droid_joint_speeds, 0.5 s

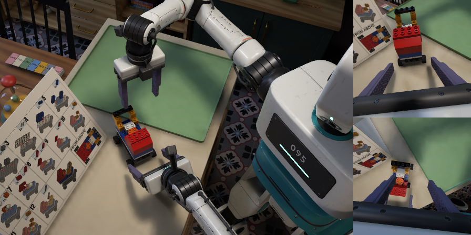R joints -27 92 50 118 -78 109 122, 326 -423 196, 1 -1 -100, -100 1 -1, 88. L joints 81 -4 -100 85 82 -30 -1, 371 -292 61, -1 -77 -64, -100 1 0, 102. Torso joints 350. Base. Camera 658 230 1110, -34 -48 -81, -85 52 5

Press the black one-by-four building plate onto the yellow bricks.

[0.10, -0.08, 0.07, 0.18, 0.11, 0.14, 0.17, 0.31, 0.01, 0.01, 0.01, 0.01, 0.00, -0.01, 0.01, 0.20, 0.000, 0.000, 0.000, 0.000]
